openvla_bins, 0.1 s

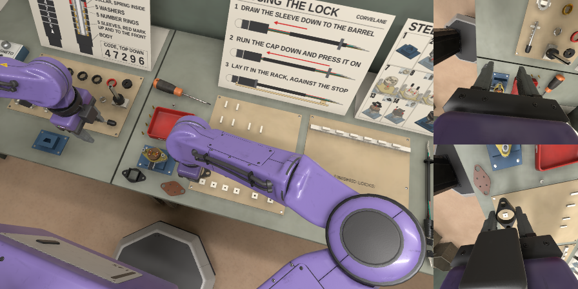R -53 65 720, 0 36 93, 27 -90 34, 43. L -323 -42 710, 1 36 93, 27 -90 35, 51. Base. Camera 787, 0 -36 -93

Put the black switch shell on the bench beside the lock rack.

146 136 127 128 128 128 90 128 128 128 128 128 128 138 128 128 128
